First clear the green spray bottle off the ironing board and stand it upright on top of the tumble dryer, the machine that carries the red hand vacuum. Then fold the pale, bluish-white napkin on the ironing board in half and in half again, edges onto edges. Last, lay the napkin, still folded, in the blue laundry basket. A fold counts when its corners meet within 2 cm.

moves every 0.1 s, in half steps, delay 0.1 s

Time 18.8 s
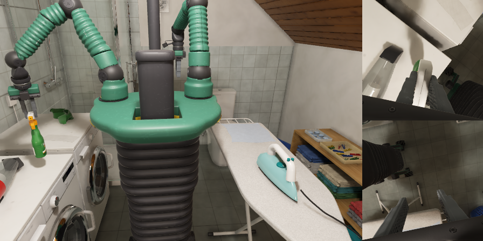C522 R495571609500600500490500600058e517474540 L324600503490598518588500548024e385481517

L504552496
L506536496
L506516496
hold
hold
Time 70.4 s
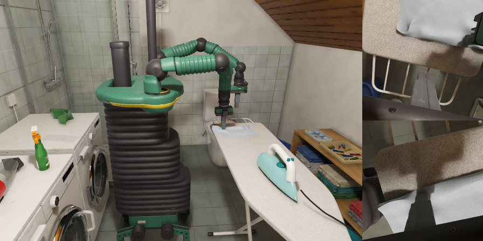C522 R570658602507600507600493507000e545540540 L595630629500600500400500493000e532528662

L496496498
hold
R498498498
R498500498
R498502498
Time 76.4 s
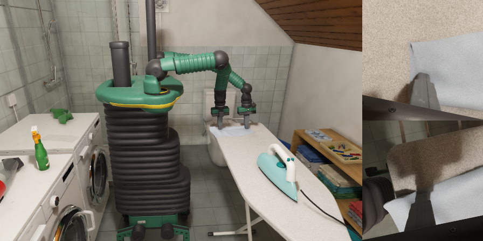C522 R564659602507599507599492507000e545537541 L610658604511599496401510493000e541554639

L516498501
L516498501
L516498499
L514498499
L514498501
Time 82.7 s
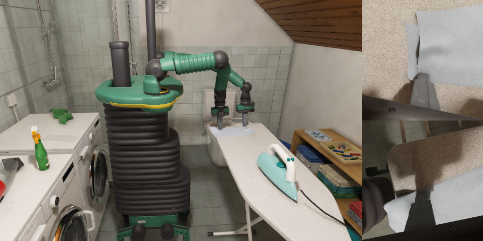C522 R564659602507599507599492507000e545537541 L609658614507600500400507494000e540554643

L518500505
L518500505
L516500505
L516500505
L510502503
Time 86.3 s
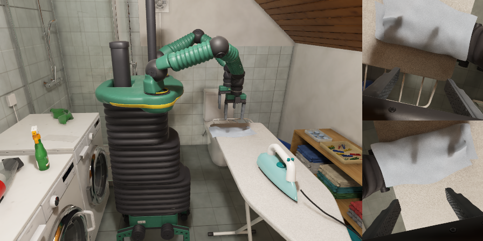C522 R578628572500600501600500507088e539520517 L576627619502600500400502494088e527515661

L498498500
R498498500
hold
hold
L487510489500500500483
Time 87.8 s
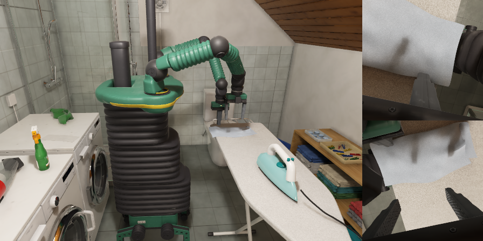C522 R579628571500600500600500507088e538520517 L562652604500600500400500494000e535525650

L500530502
L498516500
hold
hold
hold
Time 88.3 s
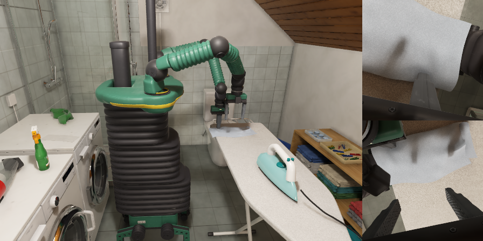C522 R579628571500600500600500507088e538520517 L562658604500600500400500494000e537530648

hold
L498500502
hold
L498500500
L498500500
L498500500
L498500500
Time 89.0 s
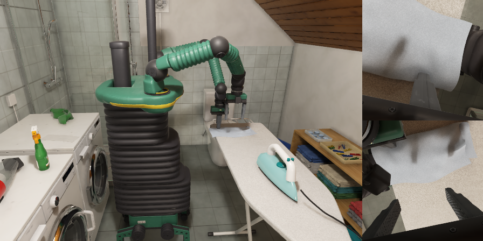C522 R579628571500600500600500507088e538520517 L562659604500600500400500494000e537530648

L498500500
L498500504500502500500
L495502510500506500500
L493502518500508500500
L490500521500508500500
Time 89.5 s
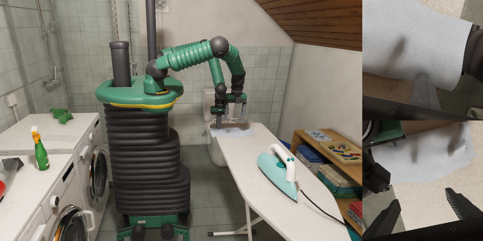C522 R579628571500600500600500507088e538520517 L562659605500600500400500496000e537530649

L490500521500510500500
L490500521502510500500
L493500518502506500500
hold
L496500506500502500500
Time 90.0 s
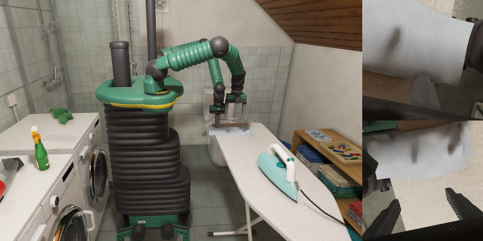C522 R579628571500600500600500507088e538520517 L560659609500600500400500503000e536529652

hold
hold
hold
R510510507500500500485
R525526512500500500460
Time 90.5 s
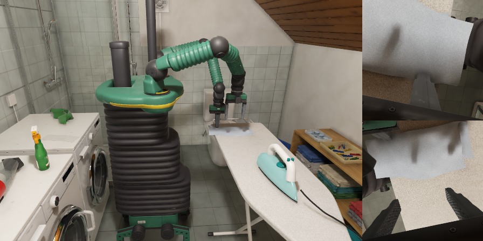C522 R579628571500600500600500507088e539521517 L560659610500600499400500504000e536529652

R539542519500500500460
R550552526500500500460
R554558526498500500460
R552558526498500498461e519580546
R539552519e513570537
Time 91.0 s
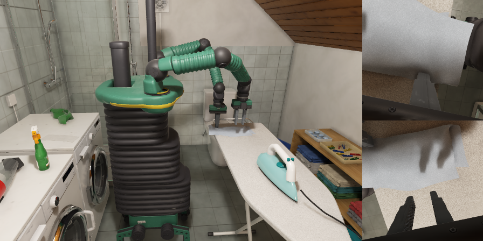C522 R590640576498600500600502506025e544534526 L560659610500600499400500504000e536529652

R525546512e506548531
R512540507e502536520
R504540502
R500536500
R500528500
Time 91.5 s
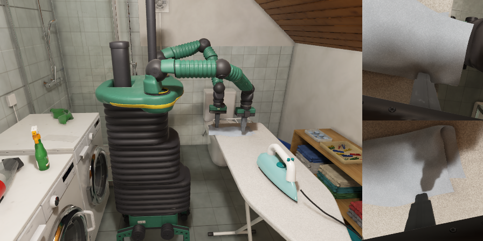C522 R596653579499600500600501506000e546547533 L560659610500600499400500504000e536529652

R500516500
hold
R498496500
hold
hold
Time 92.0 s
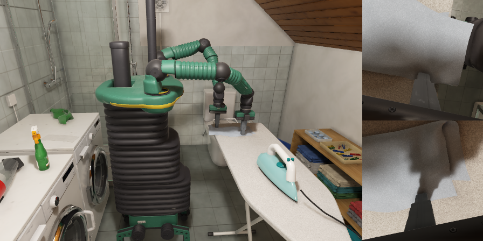C522 R596658579500600500600500506000e546550534 L560659610500600499400500504000e536529652

R498498500
R498500500
hold
R498500500
R498502500
hold
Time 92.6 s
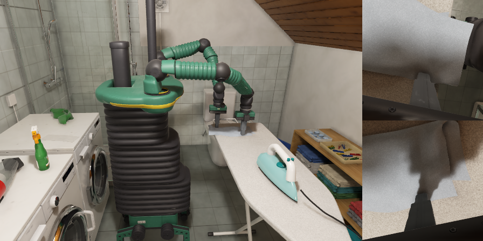C522 R596658579500600500600500506000e546550534 L560659610500600499400500504000e536529652

R498500500
R500500502
R506500504
R512502505
R516502507
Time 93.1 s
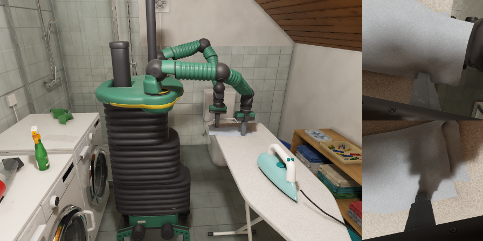C522 R597659580500600500600500506000e546552535 L560659610500600499400500504000e536529652

R518502507
R518502507
R518502507
R518502507
R518500507
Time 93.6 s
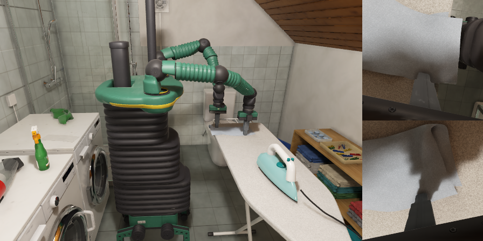C522 R601659581499600500600501507000e546556540 L560659610500600499400501504000e536529652

R519500507
R519500507
R518502507
R518502507
hold
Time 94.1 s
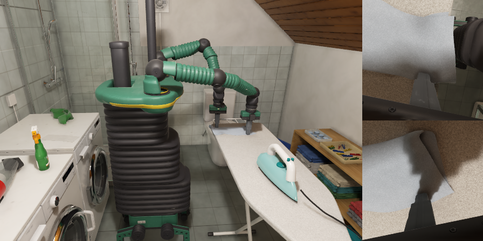C522 R607659583499600500600501507000e543563549 L560659610500600499400500504000e536529652

hold
hold
R502482498 L498484500
R500460498500500498510 L500466500502500500510
R486440495500500500509 L504450502500498500509
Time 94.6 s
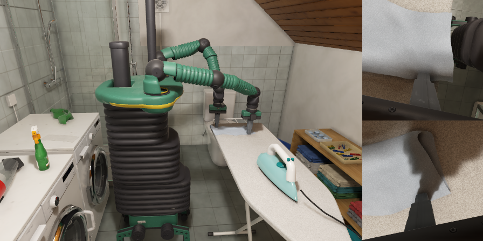C522 R608658584500600500600500507000e543562549 L560658610500600499400500504000e535528652

R471428490500500500528 L508440505500498500521
R449426482 L515434511500496500500
R428432475502500500540 L523432518502494500540e480474527
R420438470502500500530e490414425 L530432522500492500534
R420442470500500502535e483426437 L534436525500492502540
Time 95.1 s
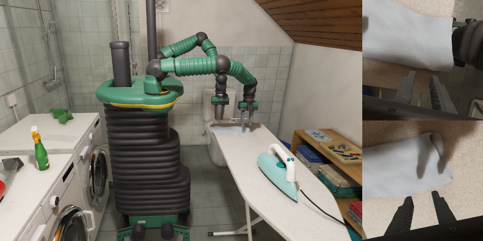C522 R599641581501600500600499507044e545539533 L564643613501600500400501501037e531518657

R426448472 L532444524500492502527
R434454477500500502515 L529452520502494500523
R449464482 L523462516502494500500
R465474489 L515472511
R482486495 L508484505
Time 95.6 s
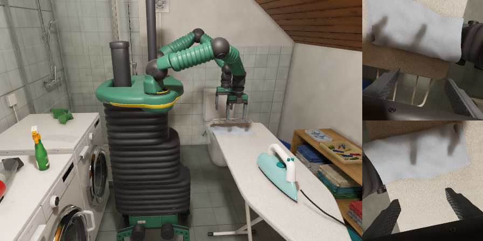C522 R581629574502600500600498507088e540520520 L572629619500600501400500494089e526513661

L502494502
hold
hold
R496496500
hold
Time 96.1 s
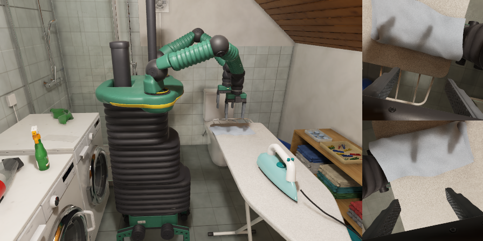C522 R579628574501600500600499507088e539519519 L574627620499600501400499494089e526513661

Le501492486
Le501472460
L498498498e498460440
L498496498e499462434
Le497468436
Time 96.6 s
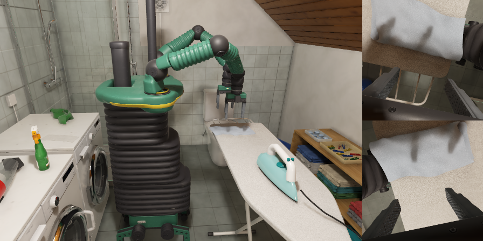C522 R579628574501600500600499507088e539519519 L573628619499600501400499494089e525506650

Le497474438
Le496482440
Le496486440
Le498490442
R492500499502500498500 L492500497498500496500e496490452
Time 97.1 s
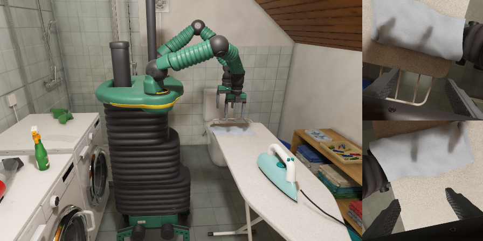C522 R579628574501600500600499507088e539519519 L573627619500600500400500494089e524501637

R476510502507500490500 L479508492497500490500
R457518507509500483500 L461518487493500483500
R437524509514500475500e480462499 L445526482490502475500
R431528513516498469500e479456514 L439530479488502469500
R433530511514498471500e488470527 L445528478490502467500
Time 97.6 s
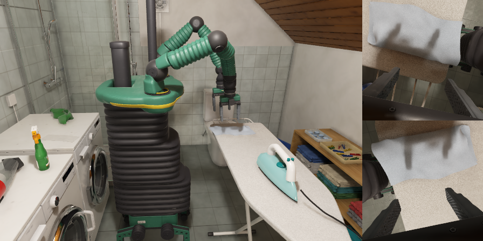C522 R571632575513599506599487506088e535513518 L567632617512599496401511494089e520496630

R439530509510498475500e508512505 L453526478492502467500
R453532509508498471500e528558478 L461530479494502467500
R467530512509498463500e538590479 L469532480499502464500
R473528516507500460500e540604499 L473530480501500460500
R475526516505500460500 L475528484503500460500
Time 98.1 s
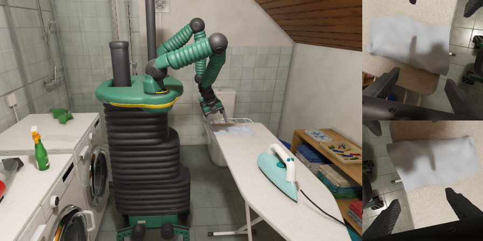C522 R557641577540590515591459506088e539519518 L555640611541590489409541494089e523501616

R475526516503500458500 L475526486503500460500e539608433
R473526514503500460500e525594596 L475526486503500460500e543624457
R475528512501502464500e506550667 L477528488503500464500e540632477
R481528513500502468500e487542678 L481530491502500468500e531630490
R493532512500500476500e481548623 L488536495500500478500e518606495
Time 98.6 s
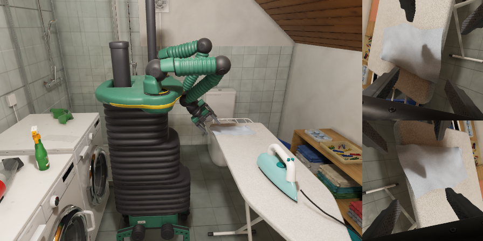C522 R550649581568571519572431504088e546543539 L548648607570571491428570496089e532529601

R506540504499500488500e481540569 L500544498e508576501
R516536499e487520543 L512540497500500496500e506548506
R522528498e492506525 L520528498e505522508
R518514499e495500514 L516514499e504506506
Le500502502
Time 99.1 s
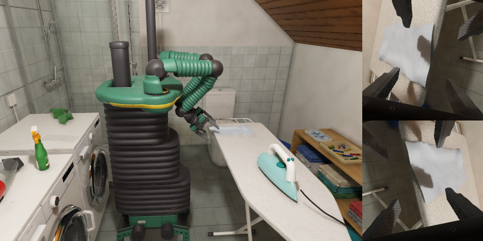C522 R552659582575563519564423504088e542551558 L550658607577564492436577497089e535548601

hold
hold
L498498500
hold
R498498500
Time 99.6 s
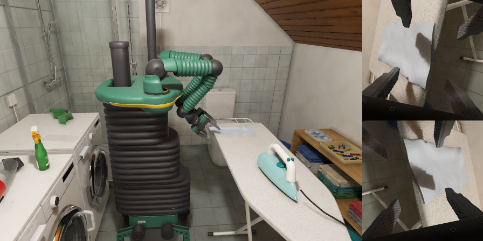C522 R553659583575563519564423504088e542550559 L551659607577564491436577497089e535548601

R498500502 L500498500
hold
L498498500
hold
hold
L498498500500500500460
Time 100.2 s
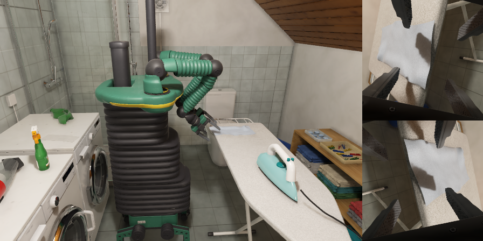C522 R553660583575563519564423504088e542551559 L551659607576564491436577497089e535548601

L498498500500500500460
L498498500500500500460
L498496500500500500460
L498496500500500500460
L498498500500500500460
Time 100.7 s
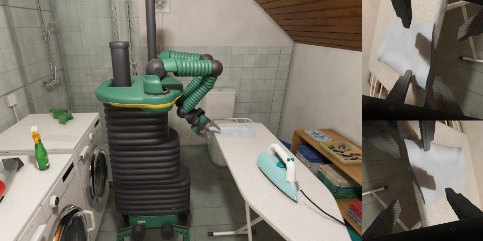C522 R553660583575563519564423504088e542551559 L551659607576564491436576497036e535548601

L498498500500500500472
hold
hold
hold
hold
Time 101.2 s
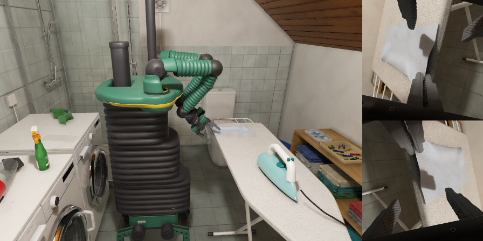C522 R552660583575563519564423504088e542551559 L552658607578562491438578496004e535548601

hold
L482510501501500510500
L476510500501500514500
L472508500501502518500
L470508498501502518500
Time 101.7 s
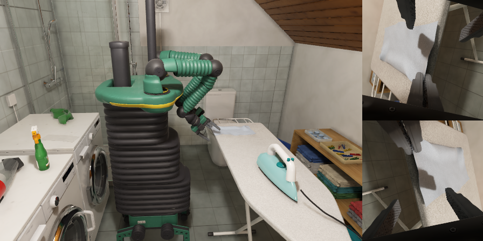C522 R553660583575563519564423504088e542551559 L550658607577564491436577495004e535547601

L470510500501502518500
L470510500501500518500
L474508498501500516500
L482500497501500512500
L488498499
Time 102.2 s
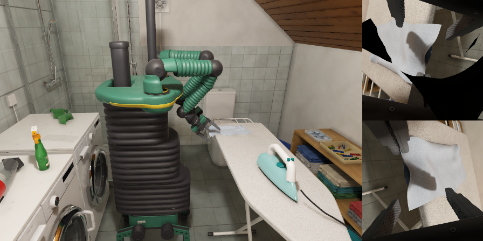C522 R553660583575563519564423504088e542551559 L544659606569572491427569495003e535543602

L494498500
hold
hold
R502500498500500500495 L502496500
R506502494500500498490e497500508 L508492501
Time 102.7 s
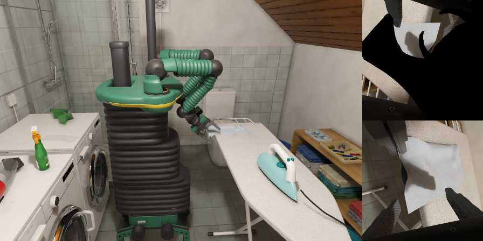C522 R553660583575563519564423504088e542551559 L543659606567574491426567495003e535541602

R506504494e495500514 L510492501
R506504496500500500500e495498512 L510492501
Re498496506
R500498498
hold
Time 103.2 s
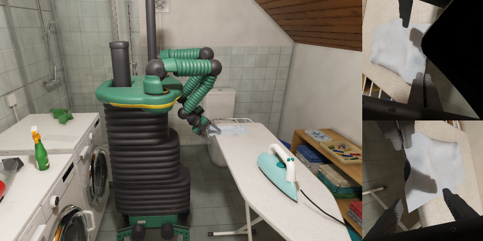C522 R554661582575563519564423504078e541550561 L546658606567574491426567495003e535539603

hold
R498498502500500500484
R498498504500500500468
R498498504
R496496504500500500469
R494494504
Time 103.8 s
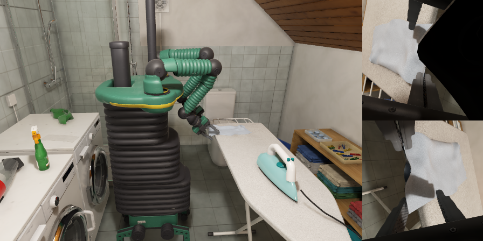C522 R554661582575563519564423504047e541550562 L546658606567574491426567495003e535539603

R494492502500500500482
R492492499
R490494499500500500492
R492496499500500500493
R490500499
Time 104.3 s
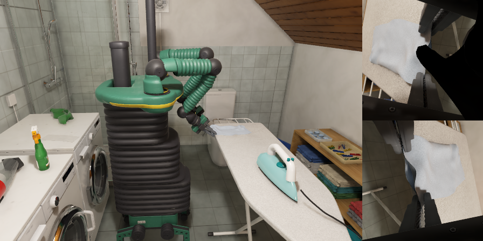C522 R553659583576563519563423504007e541549562 L546658606567574491426567495003e535539603

hold
hold
hold
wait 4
R492498497
R490492497498500506500
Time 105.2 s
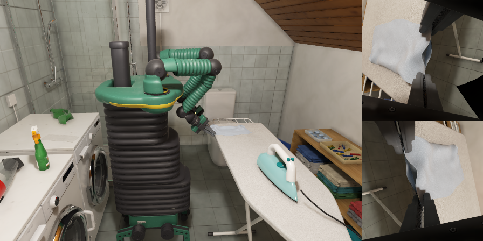C522 R553659583576562519563422504007e540550562 L546658606567574491426567495003e535539603

R490490497
R492490497
R496490498500500500495
hold
hold
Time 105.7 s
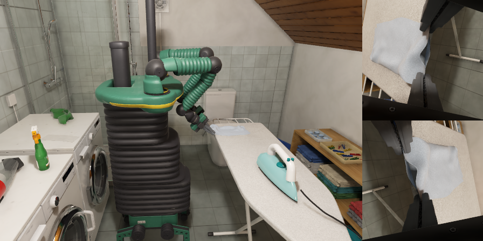C522 R551657582575564518565424504002e541547562 L546658606567574491426567495003e535539603

hold
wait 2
Re495494512
Re488486529
Re483484537
R498496500500500504500e486476527 L500494502500500502500
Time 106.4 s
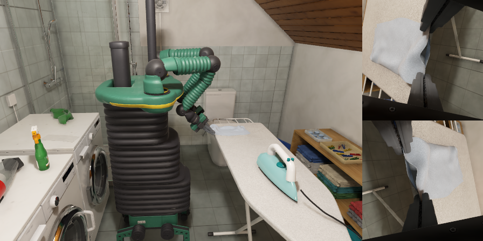C522 R551657582575564519564424504002e539546565 L546658606567574491426567495003e535539603

R498490500499500510500e494462506 L506486500499500508500
R500482500499500518500 L510476501499500514500
R502476500498500524500 L512470501499500520500
R502472498498500528500 L512464501498500522500
R502470498498500528500e498414442 L512460499498500524500
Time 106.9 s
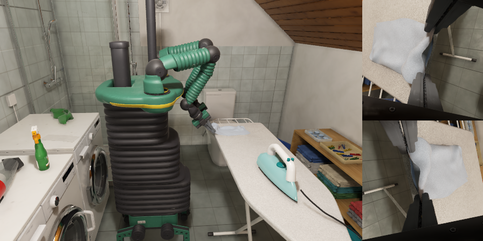C522 R552654582565574518575434505002e538533565 L548653607558581490419558495003e534527607

R500468500498500528500 L510456501498500524500
R502466500498500530500 L508450501498500526500
R500460500498500530500 L504442500498500526500
R498448500498500530500 L498436498498500524500
R494436500498500528500 L492430497498500522500
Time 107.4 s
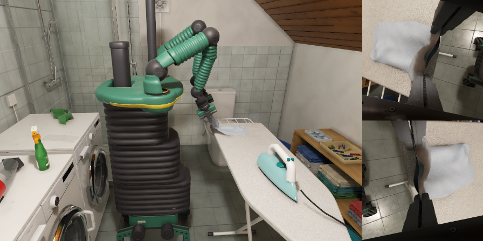C522 R552643582541590516591458506002e531506552 L551638607537592489407537494003e520497619

R490424499498500528500 L488428499498500522500
R486418497498500526500 L488428499498500522500
R486416501498500526500 L488430497498500522500
R488418505498500524500e394446556 L490434497499500520500
R491418507498500522500e415462538 L490438499499500518500
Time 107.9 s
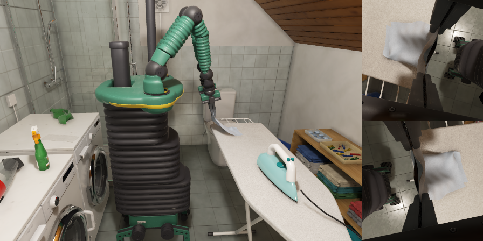C522 R550624582521597516597478506002e512488554 L548622607521597488402520494003e507484626

R490430497497500520500e443476518 L492446497499500516500
R492446495497500516500e463486509 L494456496499500514500
R496466496497500510500e479494506 L496472496499500510500
R498484496e494500506 L496486498
hold
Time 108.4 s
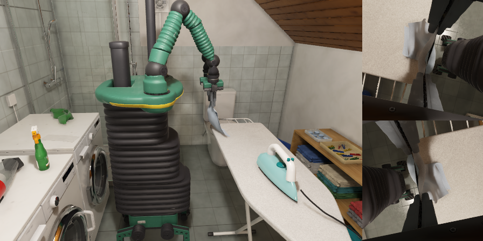C522 R548610582507599514599492507002e497481559 L546610606510599487401509493003e498479630

hold
hold
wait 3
Re507500490
hold
R502488500 L504490500
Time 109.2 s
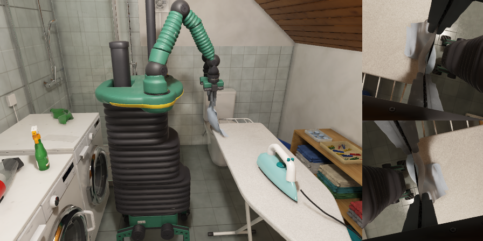C522 R548610582507599514599492507002e497481558 L546610606509599487401509493003e497479630

R512470503 L512470503500500498500
R522448506500500498500 L521448508
R530430506500500496500e468488500 L529432510500500496500
R540422507500500494500e467492512 L537424513500500494500
R547424510500500494500e479498512 L547426514
